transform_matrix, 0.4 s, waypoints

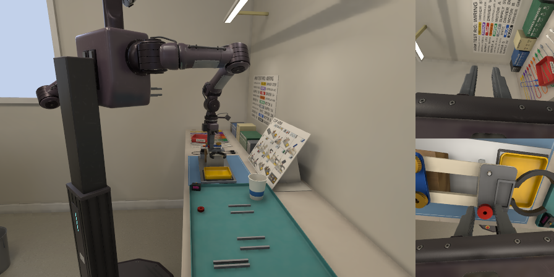R 446 -161 1009, -1 0 -100, -53 -85 0, 33. L 446 264 1258, 94 -35 1, 1 0 -100, 24. Base. Camera -413 -919 1349, 72 65 -26, 67 -74 2
right matrix: 0.849 -0.528 -0.009 0.446 -0.528 -0.850 0.003 -0.161 -0.009 0.003 -1.000 1.009; gripper: 0.033
left matrix: -0.347 0.005 0.938 0.446 -0.938 -0.002 -0.347 0.264 0.000 -1.000 0.005 1.258; gripper: 0.024
base: 0.000 0.000 0.000

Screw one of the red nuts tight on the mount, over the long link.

right matrix: 0.941 0.339 -0.003 0.446 0.339 -0.941 -0.002 -0.161 -0.003 0.001 -1.000 1.009
left matrix: -0.347 0.005 0.938 0.446 -0.938 -0.002 -0.347 0.263 0.000 -1.000 0.005 1.258
